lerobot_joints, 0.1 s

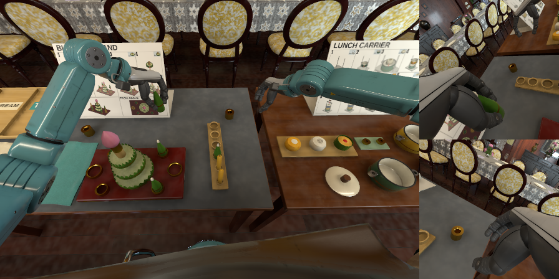R joints 76 56 -88 95 -126 41 -114, 572 -260 153, 4 31 -95, 99 -12 0, 46, tips 15 17 124, 21 78 125, 4 77 125. L joints 55 19 -34 84 55 -81 -3, 561 91 213, -11 -13 -99, -75 67 0, 21, tips 14 -27 124, 21 -62 126, 4 -63 126. Torso joints 364. Base. Head -8 55. Camera 121 -10 609, 57 -8 -82, -14 -99 0
{"right_j1.pos": 76.2, "right_j2.pos": 55.9, "right_j3.pos": -88.5, "right_j4.pos": 94.7, "right_j5.pos": -126.0, "right_j6.pos": 41.4, "right_j7.pos": -113.9, "right_grip.pos": 48, "right_thumb_x.pos": 15.2, "right_thumb_y.pos": 16.5, "right_thumb_z.pos": 124.1, "right_index_x.pos": 20.9, "right_index_y.pos": 77.6, "right_index_z.pos": 125.1, "right_middle_x.pos": 4.1, "right_middle_y.pos": 77.3, "right_middle_z.pos": 125.0, "left_j1.pos": 55.0, "left_j2.pos": 18.9, "left_j3.pos": -34.0, "left_j4.pos": 83.9, "left_j5.pos": 55.4, "left_j6.pos": -80.8, "left_j7.pos": -2.8, "left_grip.pos": 22, "left_thumb_x.pos": 14.2, "left_thumb_y.pos": -26.8, "left_thumb_z.pos": 124.4, "left_index_x.pos": 21.3, "left_index_y.pos": -62.2, "left_index_z.pos": 125.6, "left_middle_x.pos": 3.5, "left_middle_y.pos": -63.3, "left_middle_z.pos": 125.6, "t1.pos": 363.6, "forward.pos": 0.0, "left.pos": 0.0, "turn_left.pos": 0.0, "pan.pos": -8.0, "tilt.pos": 55.0}

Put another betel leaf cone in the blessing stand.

{"right_j1.pos": 76.2, "right_j2.pos": 55.9, "right_j3.pos": -88.5, "right_j4.pos": 94.7, "right_j5.pos": -126.0, "right_j6.pos": 41.5, "right_j7.pos": -113.9, "right_grip.pos": 48, "right_thumb_x.pos": 15.3, "right_thumb_y.pos": 16.2, "right_thumb_z.pos": 123.6, "right_index_x.pos": 20.9, "right_index_y.pos": 77.6, "right_index_z.pos": 125.0, "right_middle_x.pos": 4.2, "right_middle_y.pos": 77.4, "right_middle_z.pos": 124.9, "left_j1.pos": 54.9, "left_j2.pos": 22.7, "left_j3.pos": -31.6, "left_j4.pos": 82.4, "left_j5.pos": 58.7, "left_j6.pos": -81.3, "left_j7.pos": -7.1, "left_grip.pos": 7, "left_thumb_x.pos": 14.4, "left_thumb_y.pos": -38.0, "left_thumb_z.pos": 122.0, "left_index_x.pos": 20.5, "left_index_y.pos": -56.3, "left_index_z.pos": 123.3, "left_middle_x.pos": 3.9, "left_middle_y.pos": -57.8, "left_middle_z.pos": 123.6, "t1.pos": 363.6, "forward.pos": 0.0, "left.pos": -0.1, "turn_left.pos": 0.0, "pan.pos": -7.9, "tilt.pos": 55.0}
